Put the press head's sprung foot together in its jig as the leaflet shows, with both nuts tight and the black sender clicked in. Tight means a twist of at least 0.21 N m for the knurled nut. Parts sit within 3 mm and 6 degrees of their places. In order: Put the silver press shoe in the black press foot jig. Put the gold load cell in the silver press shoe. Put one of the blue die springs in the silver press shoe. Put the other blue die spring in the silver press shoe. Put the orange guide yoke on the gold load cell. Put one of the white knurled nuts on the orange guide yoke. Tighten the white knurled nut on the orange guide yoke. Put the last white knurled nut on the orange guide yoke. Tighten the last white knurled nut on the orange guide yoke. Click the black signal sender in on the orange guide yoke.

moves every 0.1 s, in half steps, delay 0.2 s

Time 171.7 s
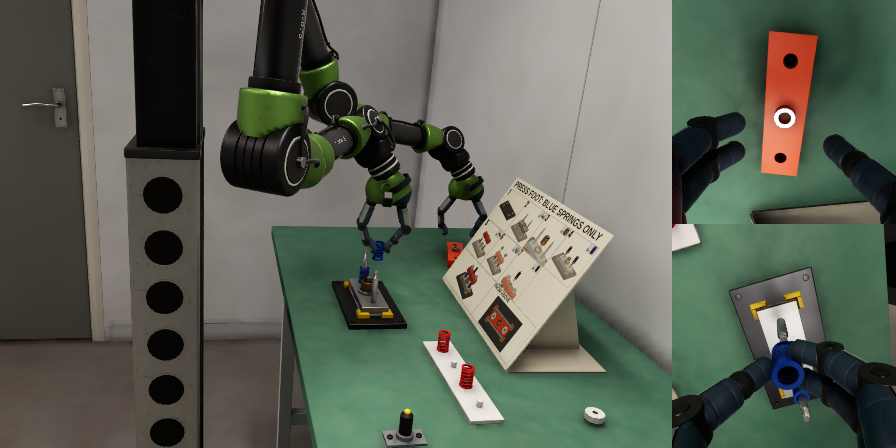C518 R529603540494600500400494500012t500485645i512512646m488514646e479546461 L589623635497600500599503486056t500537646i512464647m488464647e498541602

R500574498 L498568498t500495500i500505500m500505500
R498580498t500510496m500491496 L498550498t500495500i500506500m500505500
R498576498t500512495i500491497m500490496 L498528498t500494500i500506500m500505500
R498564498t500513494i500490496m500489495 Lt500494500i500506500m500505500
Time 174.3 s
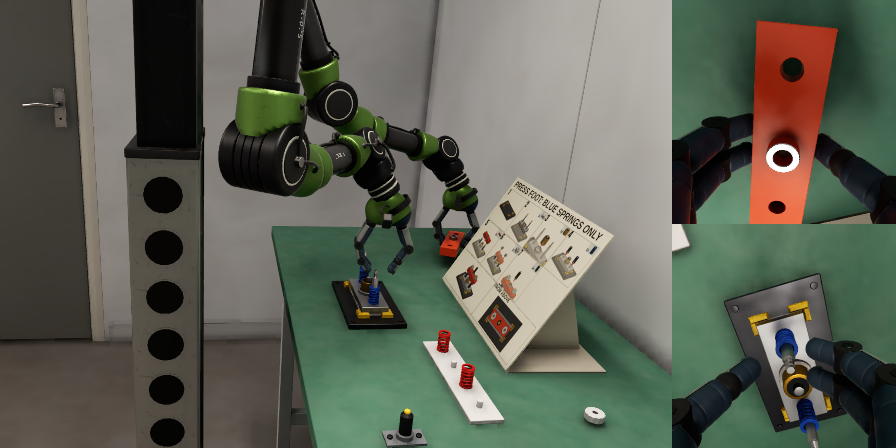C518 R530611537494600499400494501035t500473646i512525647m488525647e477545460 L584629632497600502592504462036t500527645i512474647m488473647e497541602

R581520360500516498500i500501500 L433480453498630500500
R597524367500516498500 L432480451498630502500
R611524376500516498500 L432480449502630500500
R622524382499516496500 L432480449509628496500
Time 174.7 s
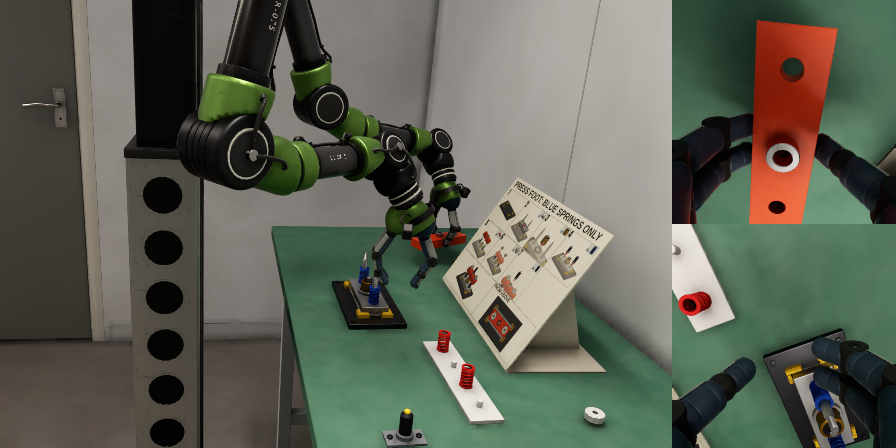C518 R540611514493600500401493509041t500471646i512528647m488529647e464542457 L573625625499600504543504410036t500527645i512474647m488473647e493543600

R630524389497516497500 L431480445517626486500
R633524392497516496500 L433480443526624476500
R635522396498516498500 L435480442529624471500
R638522399499516496500 L439482445530622475500
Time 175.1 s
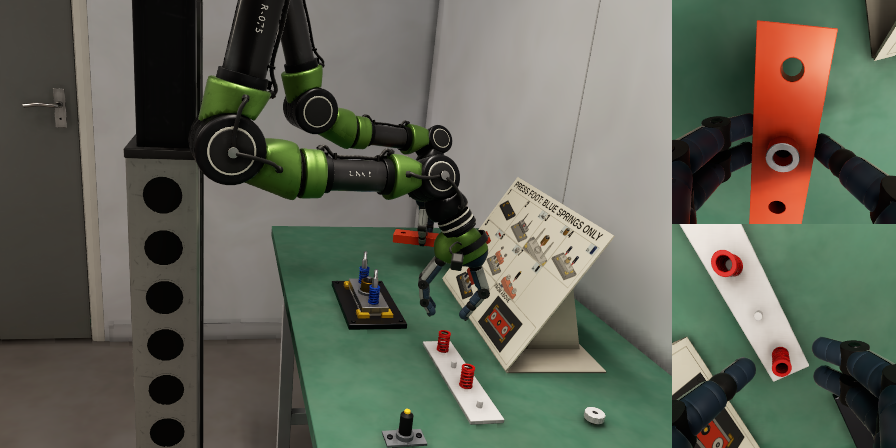C518 R560616494494600501402494519041t500471646i512528647m488529647e465545472 L562622617508599508467510406036t500527645i512474647m488473647e486545595

R641522403499516496500 L446482448527620484500
R641522405500516498500 L453484451525618493500
R638520409498516498500 L459484451525618501500
R629518415498514498500 L461484451524618507500
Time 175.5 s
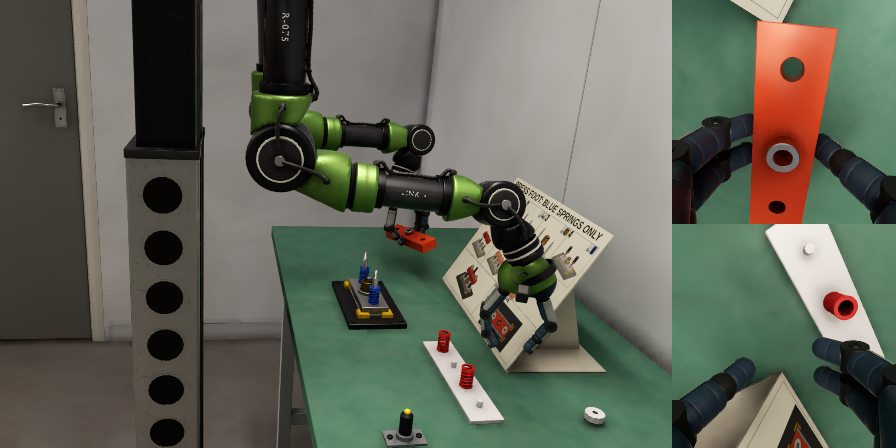C518 R585620476495600502404494528041t500471646i512528647m488529647e486548478 L552619607531594510416532457036t500527645i512474647m488473647e467548587

R602514433498512498500 L460482447523620513500
R572510452500508498500 L459480443520622518500
R537504474 L461480439519622525500
R516500488 L460480435520624528500
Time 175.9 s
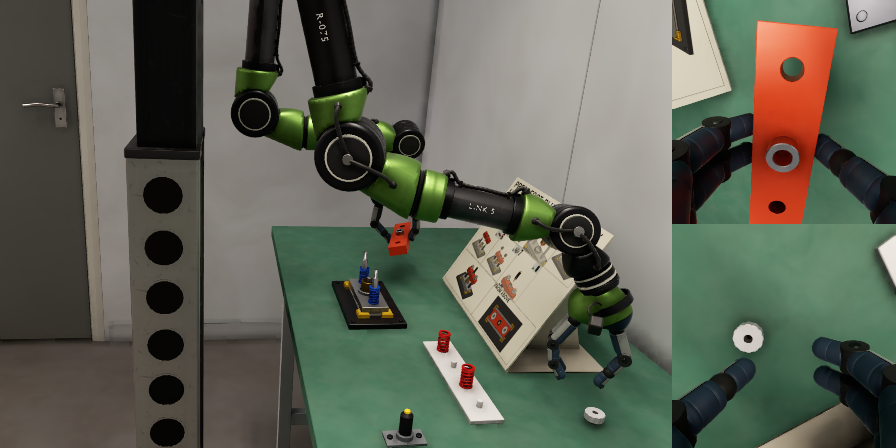C518 R608624461494600502407494537041t500471646i512528647m488529647e511544476 L545616598532595500409531529036t500527645i512474647m488474647e457547586

L462478428519624531500
L463478424518626529500
L467480421515626521500
L467480421509628514500
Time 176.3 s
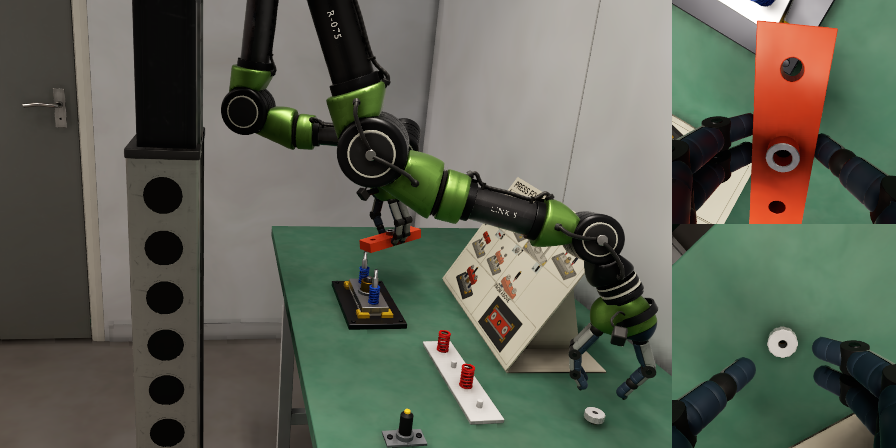C518 R613625457495600502408495538041t500471646i512528647m488529647e517542474 L538613586514599494453512587036t500527645i512474647m488473647e454547590

L467480423504628507500
L470478425500628502500
L470480425498628500500
L474480426498624500500
